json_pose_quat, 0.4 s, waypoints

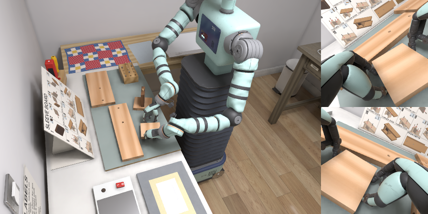R 439 167 892, 10 33 -94, 96 -28 1, 18, tips 12 18 105, 13 60 106, 5 36 62. L 467 266 894, -9 -34 -94, -96 27 0, 18, tips 13 -18 104, 13 -61 105, 5 -36 62. Base. Camera 746 980 1867, -29 -65 -70, -93 36 5
{"right": {"position": [0.439, 0.167, 0.892], "rotation": [0.104, -0.786, -0.592, -0.142], "gripper": 0.018, "thumb": [0.012, 0.018, 0.105], "index": [0.013, 0.060, 0.106], "middle": [0.005, 0.036, 0.062]}, "left": {"position": [0.467, 0.266, 0.894], "rotation": [0.142, 0.593, -0.786, 0.108], "gripper": 0.018, "thumb": [0.013, -0.018, 0.104], "index": [0.013, -0.061, 0.105], "middle": [0.005, -0.036, 0.062]}, "base": [0.000, 0.000, 0.000]}

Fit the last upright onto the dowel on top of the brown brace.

{"right": {"position": [0.440, 0.168, 0.904], "rotation": [0.105, -0.786, -0.592, -0.144], "thumb": [0.017, 0.018, 0.105], "index": [0.014, 0.061, 0.106], "middle": [0.005, 0.037, 0.062]}, "left": {"position": [0.465, 0.263, 0.906], "rotation": [0.143, 0.590, -0.787, 0.109], "gripper": 0.003, "thumb": [0.014, -0.032, 0.101], "index": [0.015, -0.048, 0.102], "middle": [0.005, -0.036, 0.060]}}
